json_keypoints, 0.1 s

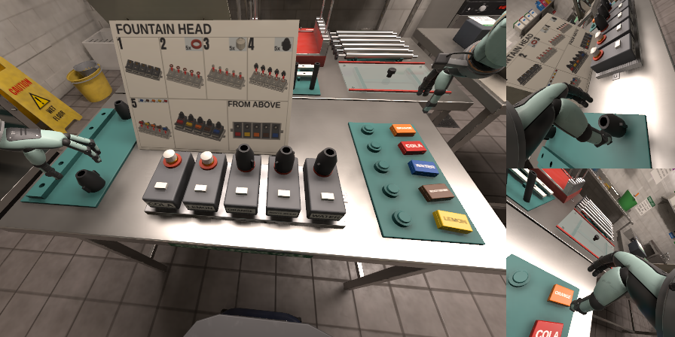R 678 -370 116, 0 0 -100, 96 -26 0, 59, tips 13 3 105, 18 75 105, 4 75 105. L 444 420 83, 0 -1 -100, -67 74 -1, 63, tips 13 -1 105, 18 -78 106, 3 -77 105. Base. Head 5 37. Camera 224 8 407, 59 7 -80, 9 -100 -2
{"right": {"points": [678.0, -369.5, 236.1, 639.9, -359.4, 116.1, 716.3, -380.3, 116.2], "thumb": [12.7, 3.3, 104.8], "index": [18.1, 75.1, 105.5], "middle": [3.8, 75.0, 105.3]}, "left": {"points": [443.4, 420.7, 202.6, 415.7, 450.7, 82.4, 471.7, 389.0, 82.9], "thumb": [12.8, -1.5, 104.8], "index": [17.5, -77.6, 105.6], "middle": [3.0, -77.2, 105.2]}, "base": [0.0, 0.0, 0.000], "head": [0.090, 0.648]}

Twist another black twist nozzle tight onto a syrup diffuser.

{"right": {"points": [678.0, -369.6, 236.1, 639.8, -359.5, 116.0, 716.3, -380.5, 116.1], "thumb": [12.8, 3.0, 104.7], "index": [18.0, 75.3, 105.5], "middle": [3.8, 74.9, 105.3]}, "left": {"points": [440.3, 423.6, 182.0, 412.7, 453.7, 61.7, 468.7, 391.9, 62.3], "thumb": [13.4, -1.7, 104.7], "index": [17.6, -77.7, 105.6], "middle": [3.0, -77.1, 105.1]}, "base": [0.1, -0.2, 0.000]}
